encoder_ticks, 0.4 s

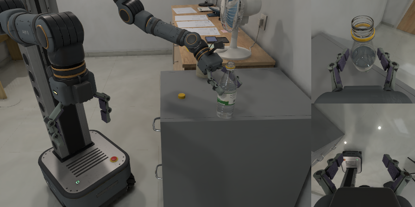R joints 49 0 48 0 -96 0, 641 -216 193, 0 0 -100, 0 -100 0, 106. L joints 20 15 57 55 -25 -47, 700 314 122, 85 -15 -50, -18 -98 0, 80. Torso joints 778. Camera 1086 -399 536, -63 58 -52, 69 72 -4
2603,2048,2591,2047,950,2048,106,2279,2223,2697,2676,1761,1510,80,778

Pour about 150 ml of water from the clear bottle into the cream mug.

2603,2048,2592,2047,950,2048,106,2317,2208,2572,2837,1804,1315,80,778
